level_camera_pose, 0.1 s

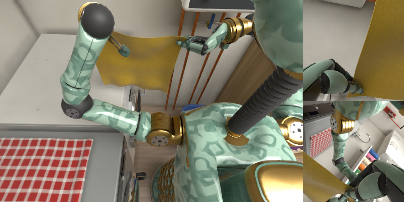R 85 268 378, -95 9 31, -31 1 -95, 0, tips 11 34 105, 14 45 106, 5 38 53. L -165 269 422, -55 77 32, -12 31 -94, 0, tips 16 -37 105, 14 -44 106, 5 -38 53. Camera 1439, 2 83 56, 100 -2 0
R521567345405509531469501405000t500500500i500500500m500500500 L459567356445577532488531406000t500500500i500500500m500500500

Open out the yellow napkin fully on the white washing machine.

R512567340406507534466501406000t504520491i504480491 L449567352439573532488531406000t500478491i504518492
